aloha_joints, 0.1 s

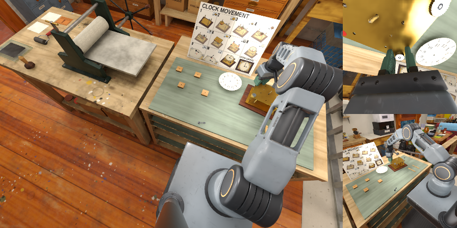R joints 4 55 67 0 58 -37, 639 -45 100, 0 0 -100, -53 85 0, 25. Torso joints 522. Base. Camera -3 191 729, 40 17 -90, 39 -92 0
[0.077, 0.961, 1.172, -0.002, 1.011, -0.638, 0.27, 0.522, 0.000, 0.000, 0.000]

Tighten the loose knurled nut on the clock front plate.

[0.077, 0.960, 1.174, -0.003, 1.008, -1.152, 0.27, 0.522, 0.000, 0.000, 0.000]
